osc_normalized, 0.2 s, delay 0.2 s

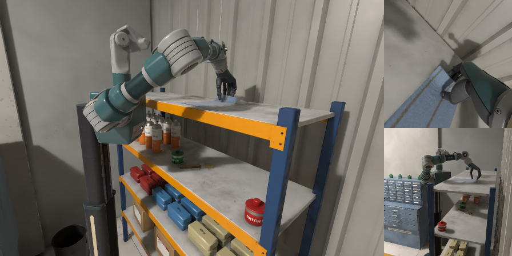R 485 169 1428, 0 1 -100, 54 84 1, 30, tips 15 24 125, 21 69 125, 4 69 125, -12 69 122, -28 69 110. Camera 427 -751 1490, -9 97 -24, 99 10 3

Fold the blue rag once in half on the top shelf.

[-0.002, -0.002, 0.033, 0.001, 0.001, -0.014, 0.37, 0.000, 0.000, 0.000, 0.000, 0.000, 0.000, 0.000, 0.000, 0.000, 0.000, 0.000, 0.000, 0.000, 0.000, 0.000]
